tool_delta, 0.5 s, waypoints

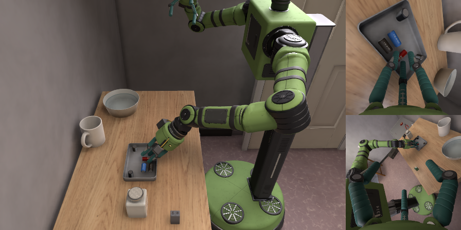R 46 339 1034, -12 45 -88, -98 11 18, 102. L -88 687 618, -64 77 -1, -77 -64 -1, 24. Camera 715, 0 63 77, 100 0 0

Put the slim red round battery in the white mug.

L499518482501501499486
